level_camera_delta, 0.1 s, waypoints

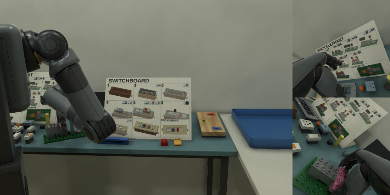R -417 463 1204, 0 100 0, -37 0 93, 57, tips 15 11 123, 27 84 125, 6 85 124, -14 43 56. L -655 242 1280, 0 100 0, 38 0 -92, 96, tips 17 13 122, 29 -106 123, 6 -107 125, -18 -107 121. Base. Camera 1286, -1 27 96, 100 3 0

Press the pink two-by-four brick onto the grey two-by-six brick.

R502500500499499500503t500498500i500502500m500502500r500500500 L500500500 B500500500
